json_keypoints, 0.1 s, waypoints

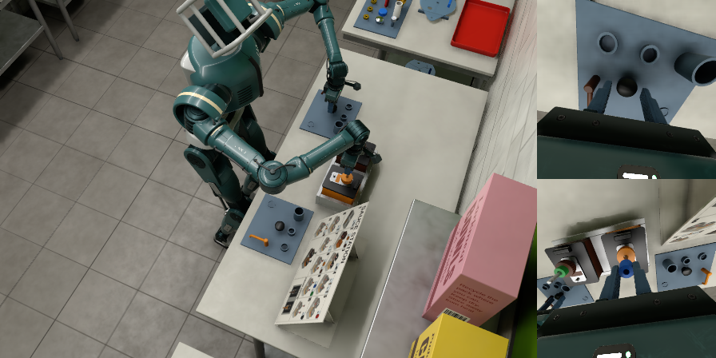R 524 -81 220, 0 0 -100, 1 -100 0, 23. L 343 297 46, 0 0 -100, 0 -100 0, 51. Base. Camera 664 -1018 1679, -22 46 -86, 91 41 -2
{"right": {"points": [524.4, -81.3, 340.5, 524.1, -60.0, 220.5, 524.4, -102.6, 220.5]}, "left": {"points": [343.7, 297.4, 166.0, 343.5, 261.9, 46.1, 343.1, 332.4, 45.9]}, "base": [0.0, 0.0, 0.000]}

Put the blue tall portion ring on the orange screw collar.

{"right": {"points": [523.7, -80.0, 332.2, 523.4, -70.6, 212.2, 523.5, -90.6, 212.3]}, "left": {"points": [343.5, 298.0, 158.4, 343.1, 261.9, 38.7, 343.4, 332.4, 38.2]}}
